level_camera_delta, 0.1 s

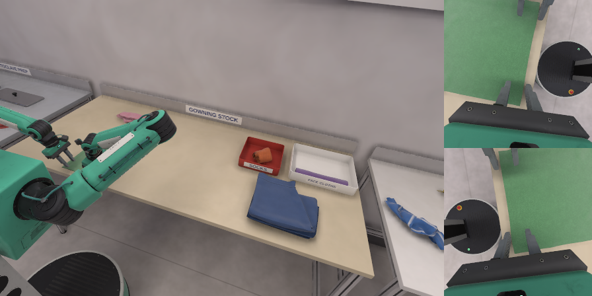R -570 851 844, -26 95 18, 29 -10 95, 32. L -722 852 891, 31 95 1, -30 11 -95, 32. Base. Camera 901, 4 62 78, 100 -7 0

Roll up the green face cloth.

R499523495502500500500 L499522495502500499500
